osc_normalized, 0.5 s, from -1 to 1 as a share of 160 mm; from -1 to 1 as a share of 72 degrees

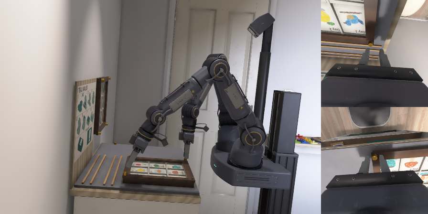R 322 27 913, 1 1 -100, -1 100 1, 28. L 588 325 941, 42 0 -91, -1 100 0, 28. Base. Camera 521 1636 1332, -3 -99 -11, -100 2 8

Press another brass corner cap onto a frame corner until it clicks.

[0.223, -0.395, 0.114, -0.001, 0.002, 0.000, 0.44, -0.510, 0.493, 0.045, -0.002, 0.150, 0.000, 0.50, 0.000, 0.000, 0.000]
